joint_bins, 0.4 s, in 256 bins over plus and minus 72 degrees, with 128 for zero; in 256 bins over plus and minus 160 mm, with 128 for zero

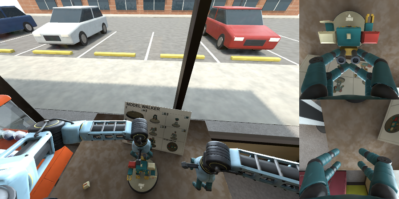R joints 66 57 -97 132 -119 79 -108, 314 -168 1012, 0 0 -100, 99 10 0, 44, tips 18 -30 131, 19 30 131, -19 30 131, -19 -30 131. L joints 57 39 -85 115 -120 86 171, 366 96 1004, 0 -1 -100, -10 100 -1, 34, tips 19 24 131, 19 -26 131, -19 -6 126, -19 6 125. Torso joints 891. Base. Head 11 42. Camera 136 15 1598, 73 14 -67, 19 -98 0

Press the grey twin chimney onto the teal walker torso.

128 128 128 128 128 128 128 100 128 128 128 128 128 128 128 128 128 128 128 128 129 128 129 129 130 130 128 105 128 147 131 128 101 136 128 113 132 128 143 132 128 128 128 128 128 128
